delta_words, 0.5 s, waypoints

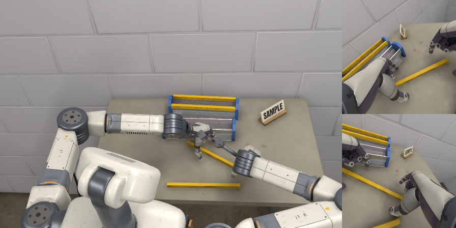R 161 1117 776, -21 97 15, 59 0 81, 53, tips 15 0 124, 15 93 126, 6 43 74, -10 40 66, -21 39 60. L 46 1116 861, 21 97 -16, -59 0 -81, 53, tips 15 0 124, 15 -93 125, 6 -44 74, -10 -40 66, -22 -39 59. Camera 1155, -6 73 68, 100 8 0

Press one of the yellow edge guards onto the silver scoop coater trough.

R down 13 close 19t500514500i500488500m500500500r500500500l500500500 L left 1 down 13 near 1 tipaway 0 close 19t500487500i500514500m500500500r500500500l501500499
